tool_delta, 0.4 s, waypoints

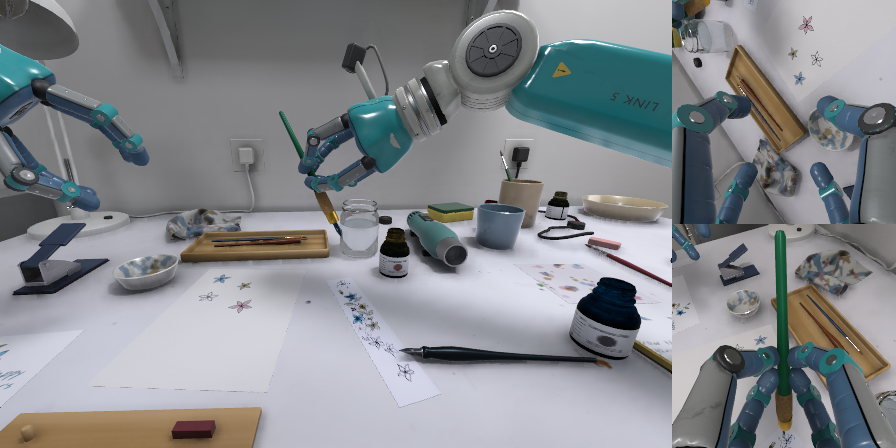R -29 41 355, -82 50 30, 58 65 49, 11, tips 0 -12 122, 11 0 122, 0 12 123, -13 0 123. L -237 34 289, 48 76 44, 9 45 -89, 70, tips 0 42 123, 42 0 123, 0 -42 123, -41 0 123. Base. Head 6 17. Camera 940, 0 29 96, 100 0 0

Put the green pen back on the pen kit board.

R500501501500500500489t500513492i480505487m498477486r522505486 L500500501500500500499t500500500i500500500m500500500r500500500 B494499509 E500500
